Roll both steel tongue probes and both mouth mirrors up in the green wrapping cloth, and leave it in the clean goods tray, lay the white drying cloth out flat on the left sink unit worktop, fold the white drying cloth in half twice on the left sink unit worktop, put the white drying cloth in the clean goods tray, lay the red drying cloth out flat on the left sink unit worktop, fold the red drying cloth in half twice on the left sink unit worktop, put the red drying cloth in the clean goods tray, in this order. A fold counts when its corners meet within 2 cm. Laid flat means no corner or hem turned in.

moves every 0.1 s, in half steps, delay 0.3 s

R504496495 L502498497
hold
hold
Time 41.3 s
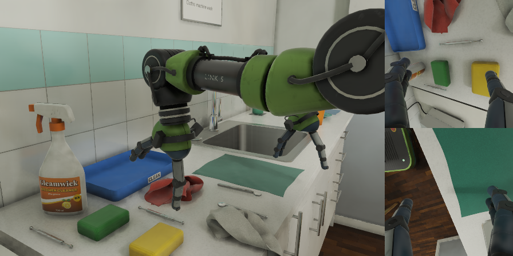C514 R583573468500600500430500572126t500425646i512574647m488574647e625488420 L482562403467588534561547437126t500575645i512426647m488426647e551500332

hold
L501498498
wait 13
Rt500501500i500499500m500499500 Lt500499500i500501500m500501500
R500498497504506501500t500503501i500498501m500498501 L501496496497506500500t500497501i500502501m500502501
R496500499508514503500t500507503i500494502m500494502 L501492493494514501500t500492503i500506502m500506502
R493502499513524506500t500503500i500499500m500499500 L499486489490526503500t500495500i500505500m500505500
R490500500517534508500t500507503i500494502m500494502 L497484485488534503500
R490498497519540508500t500499498i500500499m500500499 L495482483486540504500i500502499m500502499
R491494495518542509500t500505498i500494499m500494499 L495480483486542504500t500498499i500503499m500503499
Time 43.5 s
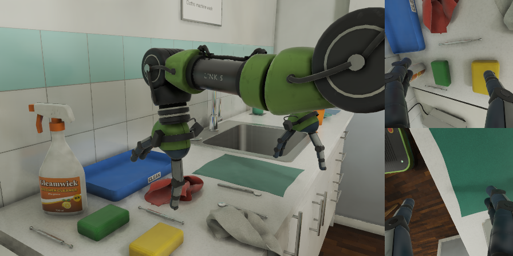C514 R582574469499600503435497576123t500430647i512570648m488570648e626490418 L482562402469589534557546432122t500569647i512431648m488431648e551499333

R492494491518542509500t500501499i500501499m500501499 L496480482483542505500t500496499i500504499m500504499
R494492488515544510500t500508502i500494501m500494501 L496480482483542505500t500492500i500508500m500508500
R497490485514544508500t500503499i500497499m500497499 L495482483483542505500t500497501i500502501m500502501
R499488482513544510500t500506499i500490499m500490499 L495482483483542505500t500489502i500508502m500508502
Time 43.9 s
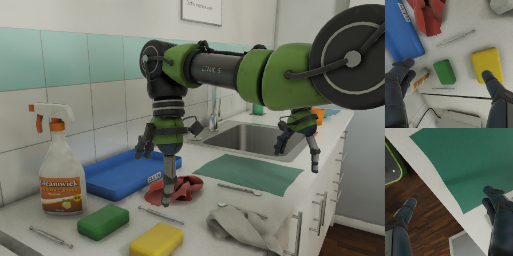C514 R580574469497599514454486588115t500434646i512566647m488566647e630498413 L481559400474591533538541417115t500567646i512435647m488435647e550498333

R501484476510544510500t500506498i500492499m500492499 L495482483483542505500t500496500i500504500m500504500
R504482472507546511500t500501500i500500499m500500499 L495480483483542505500t500491499i500509499m500509499
R506478467504546511500t500511501i500493501m500493501 L495480483483542505500t500493499i500508499m500508499
R509476463504546511500t500505500i500494500m500494500 L495480483483542505500t500499500i500500499m500500499
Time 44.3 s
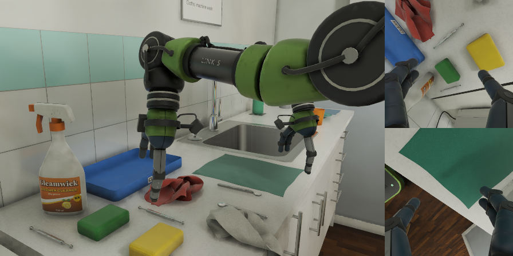C514 R579572466497597523478477595101t500440646i512558647m488558647e635505406 L480556397480593530516534407099t500558647i512442648m488442648e550498334

R511474457501546511500t500509499i500489500m500489500 L495482483483542505500t500489500i500508500m500508500
R513472454499546512500t500499499i500499499m500499499 L495482483485542503500t500494500i500506500m500506500
R515470448496546512500t500510500i500492500m500492500 L495480483485542503500t500490496i500512496m500512496
R517466442493544512500t500505500i500495500m500495500 L496480482483542505500t500497499i500504500m500504500
